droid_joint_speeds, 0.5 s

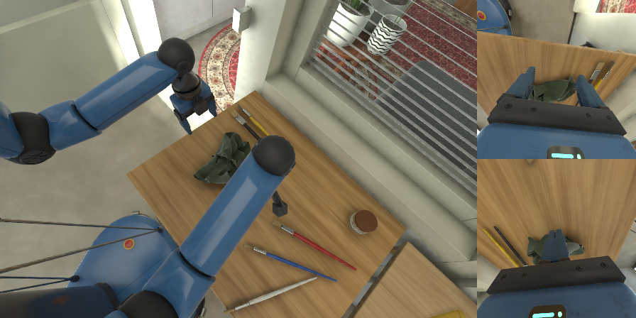R joints -13 10 96 8 -104 -74, 486 -89 89, 0 14 -99, -100 1 0, 1. L joints -6 9 97 6 -98 -83, 514 145 89, 13 -11 -99, 99 0 13, 80. Torso joints 724. Base. Camera 293 -200 679, 35 27 -90, 76 -65 9

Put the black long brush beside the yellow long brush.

[0.00, 0.00, 0.00, 0.00, 0.00, 0.00, 0.95, 0.14, 0.05, -0.29, 0.42, 0.09, -0.10, 0.32, 0.000, 0.000, 0.000, 0.000]
